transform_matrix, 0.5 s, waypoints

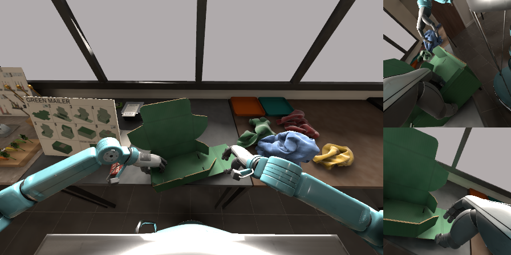R 342 -134 980, 3 34 -94, 100 -9 0, 40, tips 15 19 124, 21 74 125, 4 74 125. L 345 158 902, 0 0 -100, -27 96 0, 28, tips 15 -26 124, 21 -68 125, 4 -69 125. Base. Head 0 49. Camera 118 0 1452, 66 0 -75, 0 -100 0
right matrix: 0.086 0.996 0.033 0.342 0.936 -0.092 0.340 -0.134 0.342 0.002 -0.940 0.980; gripper: 0.040; thumb: 0.015 0.019 0.124; index: 0.021 0.074 0.125; middle: 0.004 0.074 0.125
left matrix: -0.962 -0.272 -0.004 0.345 -0.272 0.962 0.002 0.158 0.004 0.003 -1.000 0.902; gripper: 0.028; thumb: 0.015 -0.026 0.124; index: 0.021 -0.068 0.125; middle: 0.004 -0.069 0.125
base: 0.000 0.000 0.000
head: 0.002 0.850

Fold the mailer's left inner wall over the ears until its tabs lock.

right matrix: 0.086 0.996 0.033 0.342 0.936 -0.092 0.340 -0.134 0.341 0.002 -0.940 0.980
left matrix: -0.963 -0.271 -0.004 0.339 -0.271 0.963 0.002 0.157 0.003 0.003 -1.000 0.892; gripper: 0.026; index: 0.021 -0.067 0.125
head: 0.004 0.849
